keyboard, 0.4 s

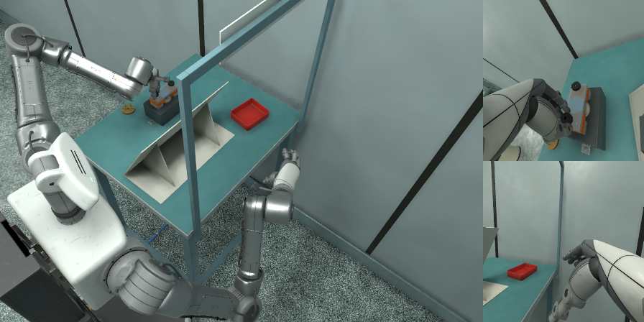R 164 1055 770, -21 70 68, 61 -45 65, 104, tips 9 -10 133, 25 112 135, 7 113 135, -11 113 131. L -287 1083 1129, -1 100 0, 4 0 -100, 18, tips 16 -32 134, 26 -67 135, 7 -65 135, -11 -46 60. Base. Camera 1220, 4 80 60, 100 -5 0

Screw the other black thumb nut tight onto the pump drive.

L> r1 e1 x14 thumb 1 3 1 index 1 -2 1 middle 0 -2 1
